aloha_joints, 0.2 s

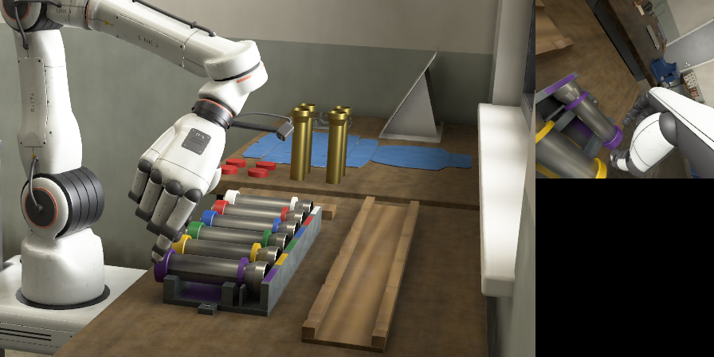R joints 14 -16 122 -67 102 43, 327 -192 79, -36 9 -93, 1 -99 -10, 36, tips 21 27 176, 22 106 178, 9 62 105, -14 57 94, -30 56 85. Torso joints 342. Camera 750 -1450 495, -20 95 -23, 97 22 5
[0.247, -0.273, 2.137, -1.167, 1.772, 0.746, 0.26, 0.021, 0.027, 0.176, 0.022, 0.106, 0.178, 0.009, 0.062, 0.105, -0.014, 0.057, 0.094, -0.030, 0.056, 0.085, 0.342]

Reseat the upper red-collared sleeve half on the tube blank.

[0.232, -0.276, 2.101, -1.187, 1.827, 0.710, 0.23, 0.021, 0.028, 0.176, 0.022, 0.104, 0.178, 0.008, 0.062, 0.105, -0.015, 0.057, 0.094, -0.030, 0.055, 0.085, 0.342]
